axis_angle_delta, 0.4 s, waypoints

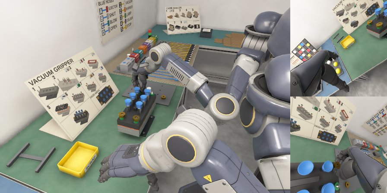R 527 -104 938, 0 0 -100, 89 -46 0, 18, tips 16 29 124, 24 63 125, 6 62 125, -10 40 62, -21 39 56. L 335 357 999, 0 0 -100, -100 0 0, 96, tips 15 12 123, 21 -106 124, 4 -106 125, -13 -107 122, -28 -104 102. Base. Camera 210 572 1411, 32 -75 -57, -92 -40 0

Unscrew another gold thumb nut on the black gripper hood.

right position: 0.1 0.0 0.0; rotation: 0.00 0.00 1.00 47.4; gripper: 0.3; thumb: 0.1 1.8 -0.6; index: -0.2 -1.0 -0.3; middle: 0.0 -0.8 -0.3; ring: 0.0 0.0 -0.4; little: 0.0 0.1 -0.4
left position: 0.0 0.0 0.0
base: 0.0 0.0 0.0
